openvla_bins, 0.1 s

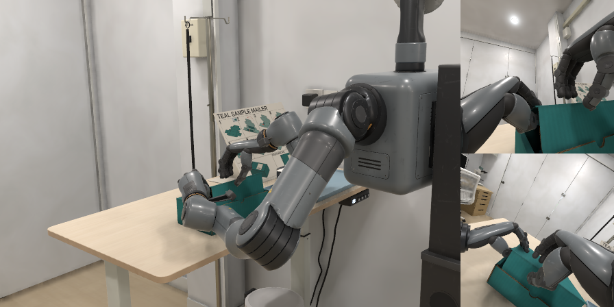R 3 65 1416, -31 91 28, -75 -42 52, 30, tips 17 23 124, 26 70 125, 6 70 125, -15 72 121. L -73 97 1435, 23 22 95, 52 79 -32, 1, tips 13 -34 123, 24 -48 124, 6 -55 125, -14 -60 121. Base. Camera 1392, -3 -98 -21

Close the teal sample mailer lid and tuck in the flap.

127 132 129 128 128 128 78 128 128 128 128 128 128 128 128 128 128 128 128 128 128 128 128 128 128 2 128 128 128 128 128 128 128 128 128 128 128 128 128 128 128
